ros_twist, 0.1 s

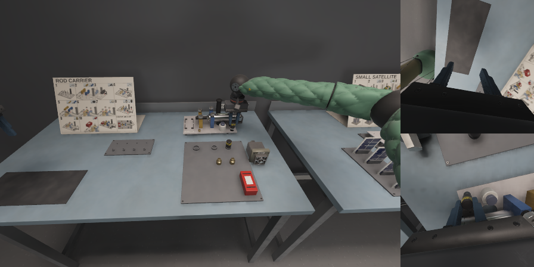R 851 -180 64, 0 0 -100, -5 100 0, 25. L 527 638 215, 0 0 -100, 100 6 0, 62. Base. Head 0 38. Camera 148 3 538, 79 0 -62, 0 -100 0

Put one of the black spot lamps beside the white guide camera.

right_twist: {linear: {x: -0.003, y: -0.002, z: -0.006}, angular: {x: 0.00, y: 0.00, z: 0.00}}
right_gripper: {position: 0.000}
left_twist: {linear: {x: 0.000, y: 0.000, z: 0.000}, angular: {x: 0.00, y: 0.00, z: 0.00}}
left_gripper: {position: 0.062}
cmd_vel: {linear: {x: 0.000, y: 0.000}, angular: {z: 0.00}}
head: {pan: 0.00, tilt: 0.00}
